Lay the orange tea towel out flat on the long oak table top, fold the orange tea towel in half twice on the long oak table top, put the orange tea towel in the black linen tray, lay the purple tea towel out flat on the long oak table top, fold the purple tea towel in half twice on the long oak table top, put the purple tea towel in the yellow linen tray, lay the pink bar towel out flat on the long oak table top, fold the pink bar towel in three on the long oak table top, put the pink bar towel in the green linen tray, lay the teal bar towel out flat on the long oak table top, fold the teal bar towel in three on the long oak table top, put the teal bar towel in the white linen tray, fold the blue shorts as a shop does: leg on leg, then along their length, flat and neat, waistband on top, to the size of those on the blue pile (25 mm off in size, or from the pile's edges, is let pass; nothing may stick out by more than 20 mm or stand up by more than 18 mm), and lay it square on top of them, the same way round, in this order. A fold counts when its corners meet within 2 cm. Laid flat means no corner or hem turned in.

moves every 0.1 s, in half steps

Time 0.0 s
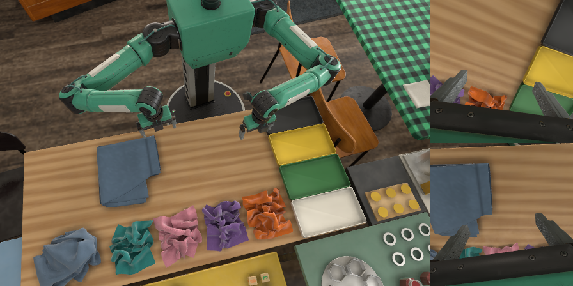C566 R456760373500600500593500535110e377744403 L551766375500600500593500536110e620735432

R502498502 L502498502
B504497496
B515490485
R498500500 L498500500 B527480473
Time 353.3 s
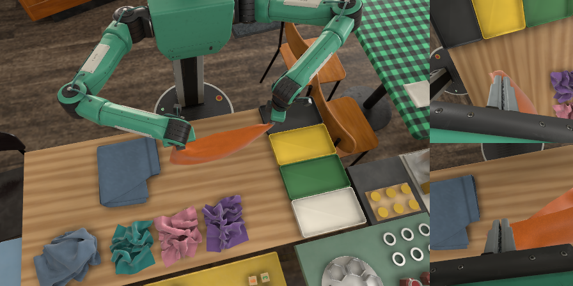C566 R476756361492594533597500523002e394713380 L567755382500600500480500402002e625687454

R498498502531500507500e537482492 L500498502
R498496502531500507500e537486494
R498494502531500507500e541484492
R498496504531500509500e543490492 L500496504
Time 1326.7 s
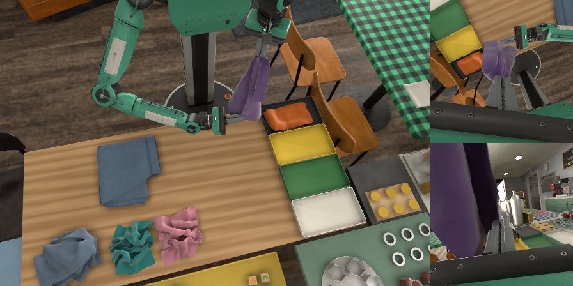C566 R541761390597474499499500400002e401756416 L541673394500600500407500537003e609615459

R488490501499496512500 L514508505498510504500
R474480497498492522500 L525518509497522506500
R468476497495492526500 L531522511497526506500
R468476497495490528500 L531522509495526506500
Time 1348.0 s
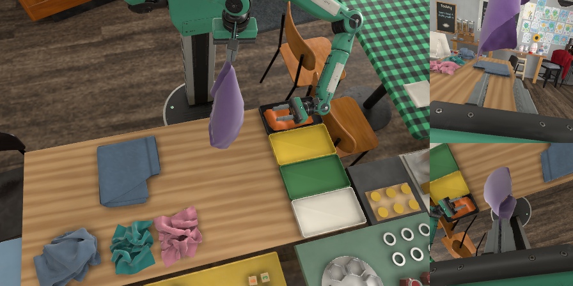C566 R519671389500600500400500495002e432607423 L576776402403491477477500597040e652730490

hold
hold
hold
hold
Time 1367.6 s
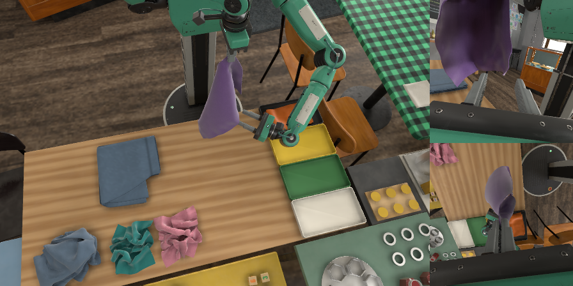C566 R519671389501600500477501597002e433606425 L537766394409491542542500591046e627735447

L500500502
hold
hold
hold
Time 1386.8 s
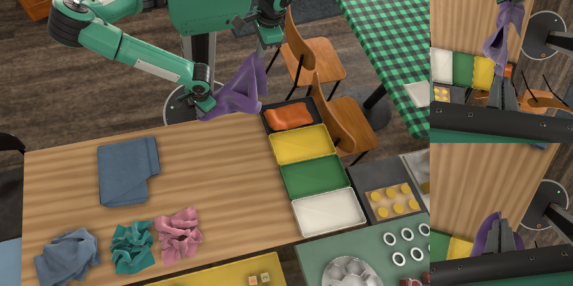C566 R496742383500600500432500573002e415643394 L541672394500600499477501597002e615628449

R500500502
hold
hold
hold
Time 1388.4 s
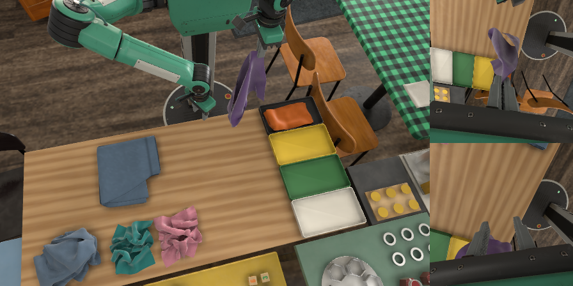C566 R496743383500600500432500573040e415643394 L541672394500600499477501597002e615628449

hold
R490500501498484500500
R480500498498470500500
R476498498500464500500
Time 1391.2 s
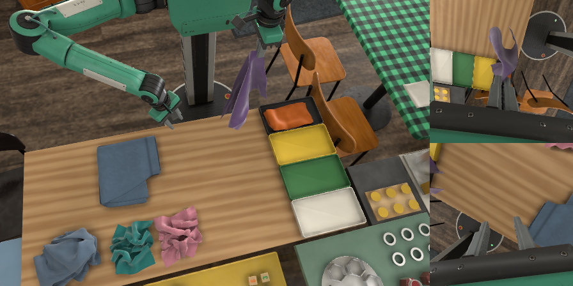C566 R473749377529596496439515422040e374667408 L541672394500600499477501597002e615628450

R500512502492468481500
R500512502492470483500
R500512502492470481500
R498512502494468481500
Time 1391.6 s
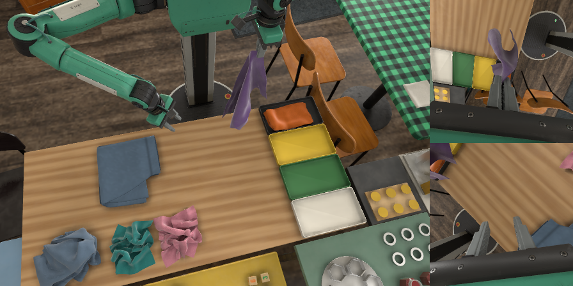C566 R473752377543590499461517410040e368674412 L541672394500600499477501597002e615628449

R498512502494468481500e483524512
R500510504492470481500
R500510504492470481500
R499512506492468481500
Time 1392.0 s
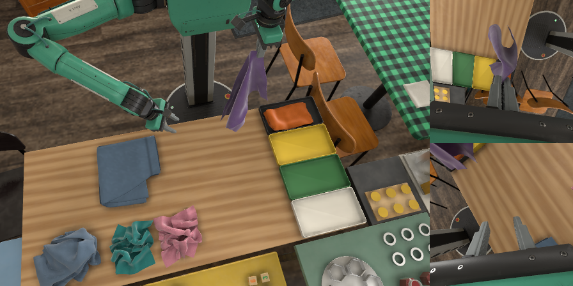C566 R472755377554584505485516402040e364679415 L541672394500600499477501597002e615628449

R498512504492468483500
R498512504494468483500
R500512504494472481500
R510516505497482474500
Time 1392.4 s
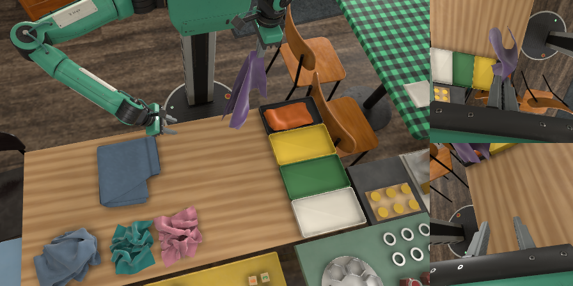C566 R472758377564576514509511401040e363685417 L541672394500600499477501597002e615628449

R518518506499490466500
R519522508502496462500
R521522508502498462500
R519520508502498464500
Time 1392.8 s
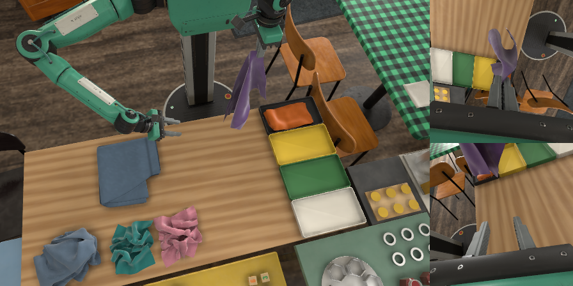C566 R476763378581556518515509402040e361695419 L541672394500600499477501597002e615628449

R517518508502498464500
R518520506502498462500
R518520506502496462500e515554493
R518520506502496462500
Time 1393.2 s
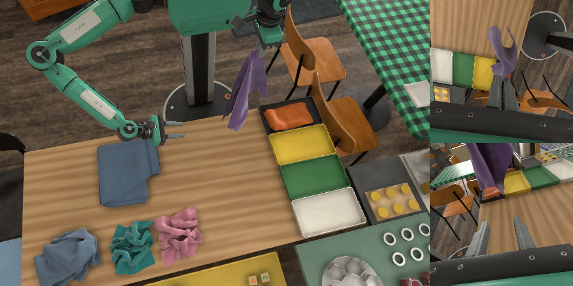C566 R479768379593531520519506402040e363706419 L541672394500600499477501597002e615628449

R518518506502498462500
R515518508502498464500
R515518508502498464500
R515518508502498462500
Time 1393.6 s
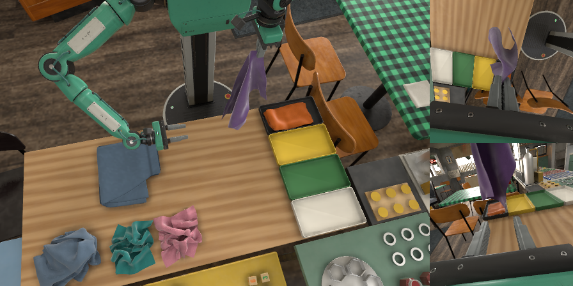C566 R482772380597504522522502403040e367719419 L541672394500600499477501597002e615628449

R513516507502498464500
R508510503500498478500
R504502502
R502496502500500500500
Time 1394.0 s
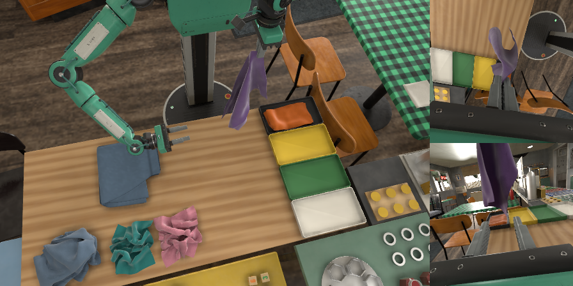C566 R483774380597491523523499403040e371728418 L541672394500600499477501597002e615628449

hold
R502498504
hold
hold
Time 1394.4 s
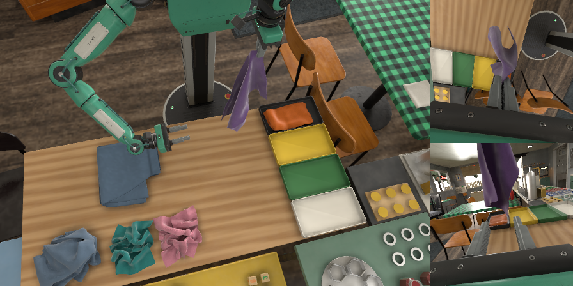C566 R483774380597491523523500403040e371728418 L541672394500600499477501597002e615628449

hold
R502498502
hold
hold
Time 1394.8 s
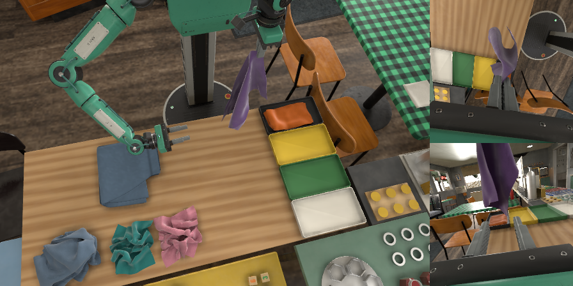C566 R483774380597491523523500403040e371728418 L541672394500600499477501597002e615628449

hold
hold
hold
hold
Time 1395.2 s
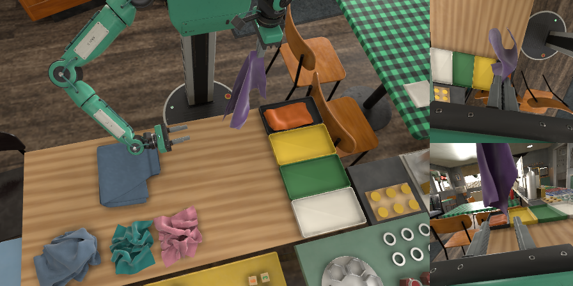C566 R483774380597491523523500403040e371728418 L541672394500600499477501597002e615628449

hold
hold
hold
hold
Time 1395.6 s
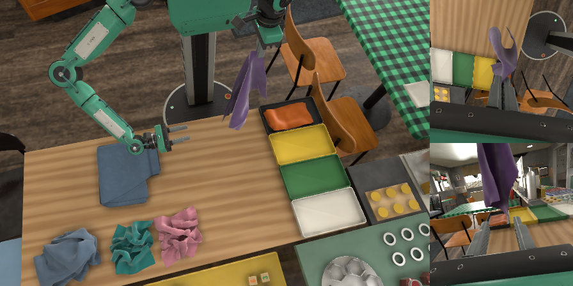C566 R483774380597491523523500403040e371728418 L541672394500600499477501597002e615628449

hold
hold
hold
hold
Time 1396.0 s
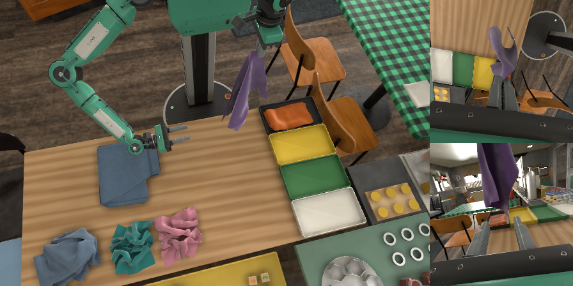C566 R483774380597491523523500403040e371728418 L541672394500600499477501597002e615628449

hold
hold
hold
hold
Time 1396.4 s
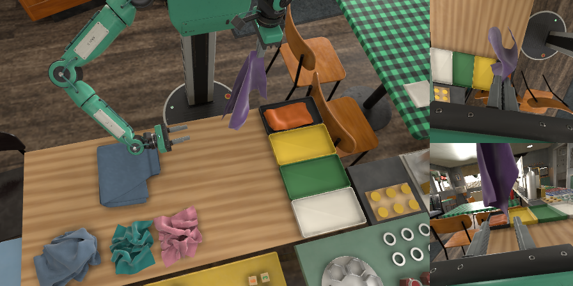C566 R483774380597491523523500403040e371728418 L541672394500600499477501597002e615628449

hold
hold
hold
L502500504500506500500
L502500504500510500500
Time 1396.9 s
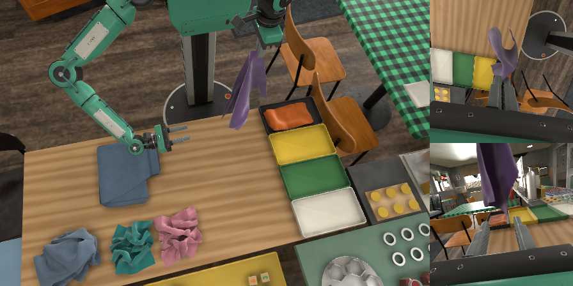C566 R483774380597491523523500403040e371728418 L541672394500600499478501598002e615628449

L502500504500512502500
L504498504500514502500
L504498504500514500500
L502498504500514500500
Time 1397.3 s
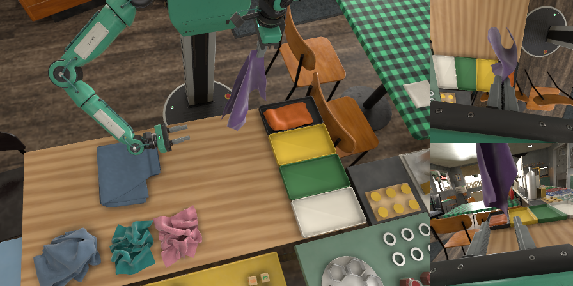C566 R483774380597491523523500403040e371728418 L541673394499600500488500599002e616630449

L500498504500514500500
L502498504500514500500
L502500504500514500500
L502500504500514500500
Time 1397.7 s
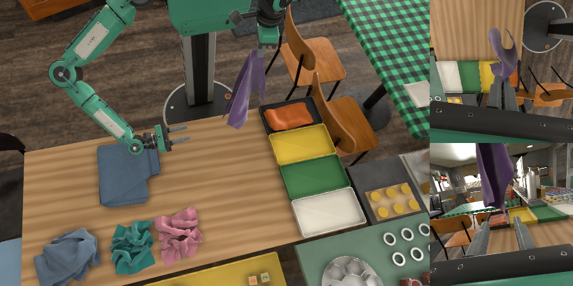C566 R483774380597491523523500403040e371728418 L541673394500600500499500600002e617631448

L502498502500514500500
L502498502500514500500e498500498
L502498504500514500500e498500498
L502498504500512500500
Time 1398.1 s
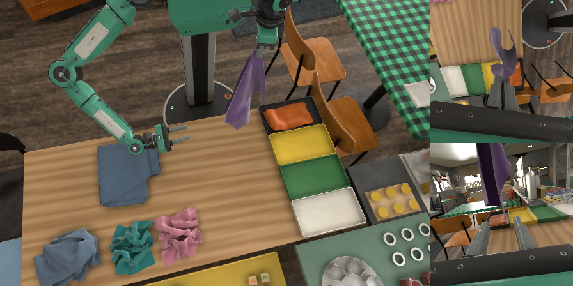C566 R483774380597491523523500403040e371728418 L541673394500600500509500600002e616631447

L502498504500512500500
L502498502500514500500
L502498504500514500500
L504500504500514500500
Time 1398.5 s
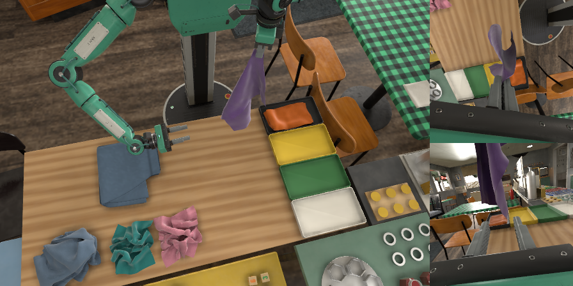C566 R483774380597491523523500403040e371728418 L540673394500600500519500598002e617632447

L504498504500514500500
L502498504500514500500
L502498504500514500500
L502498504500514500500
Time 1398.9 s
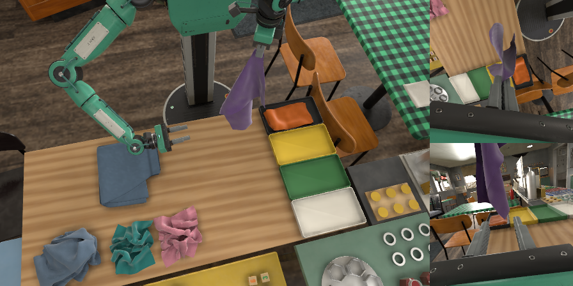C566 R483774380597491523523500403040e371728418 L541673394500600500529500596002e617633446

L502498504498514500500
L502498504498512500500
L502498504500508500500
hold
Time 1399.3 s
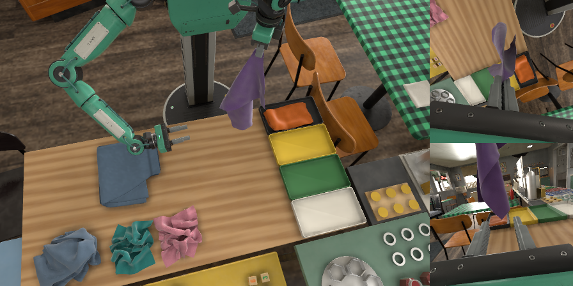C566 R483774380597491523523500403040e371728418 L541673394500600500537500593002e617634445

hold
hold
hold
L506498505
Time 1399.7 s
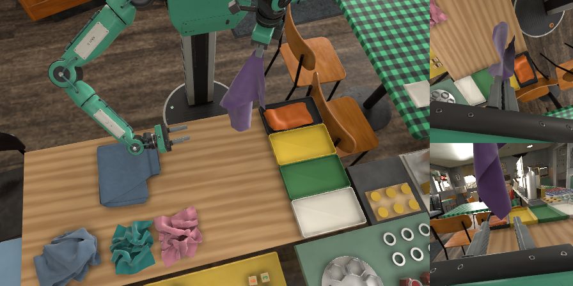C566 R483774380597491523523500403040e371728418 L540673394500600500537500593002e617634445

hold
hold
hold
hold
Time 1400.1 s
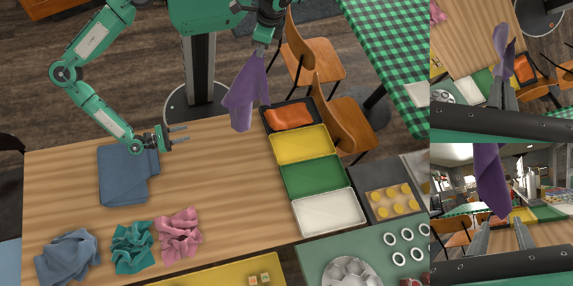C566 R483774380597491523523500403040e371728418 L541673394500600500537500593002e617634445

hold
hold
hold
hold
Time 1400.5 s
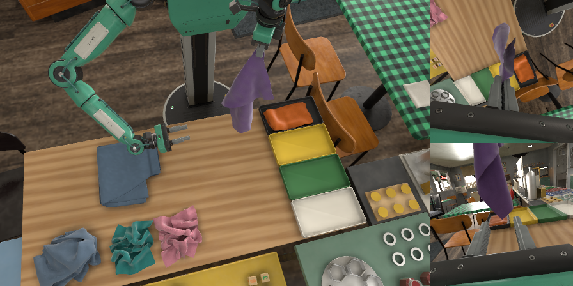C566 R483774380597491523523500403040e371728418 L541673394500600500537500593002e617634445

hold
hold
hold
hold
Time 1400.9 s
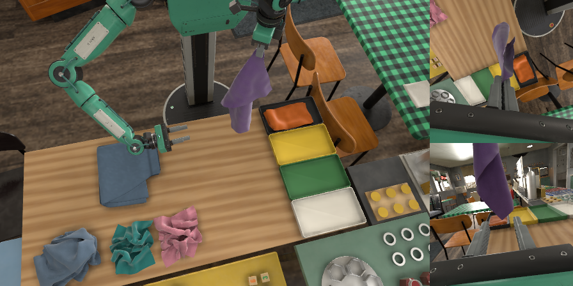C566 R483774380597491523523500403040e371728418 L541673394500600500537500593002e617634445

hold
hold
hold
hold
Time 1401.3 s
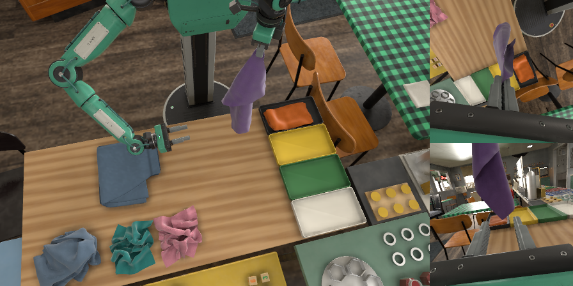C566 R483774380597491523523500403040e371728418 L541673394500600500537500593002e617634445

hold
hold
hold
hold
